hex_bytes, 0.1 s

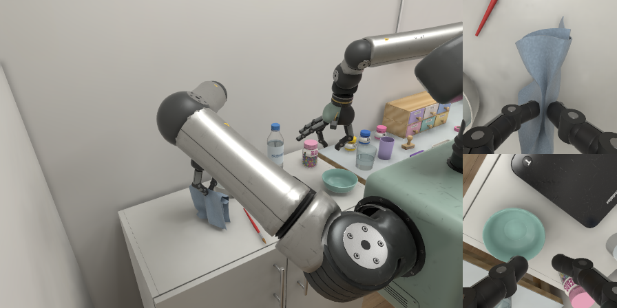R 293 516 961, -7 99 12, -93 -11 34, 21, tips 0 -20 145, 23 102 129, 0 19 146, -23 102 129. L -102 591 853, 0 100 1, -65 0 -76, 4, tips 0 15 145, 23 -78 145, 0 -7 146, -23 -78 145. Camera 1510, -3 49 87, 100 5 0

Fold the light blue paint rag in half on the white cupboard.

800800800800800800D6280080080080080080080080080080080080080B883852800800800FFF800800800800800800800800800800800800
